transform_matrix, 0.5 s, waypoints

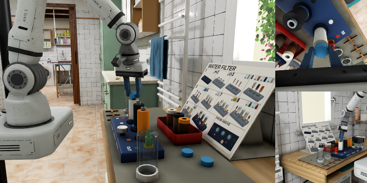R 441 33 158, 9 19 -98, -89 46 1, 33. Base. Camera 421 -761 309, 4 98 -18, 100 -4 0
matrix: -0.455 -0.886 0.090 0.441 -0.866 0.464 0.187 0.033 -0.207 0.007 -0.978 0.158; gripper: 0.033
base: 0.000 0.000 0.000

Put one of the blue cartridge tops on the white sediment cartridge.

matrix: -0.464 -0.886 0.002 0.443 -0.886 0.464 0.006 0.033 -0.006 0.000 -1.000 0.156; gripper: 0.023
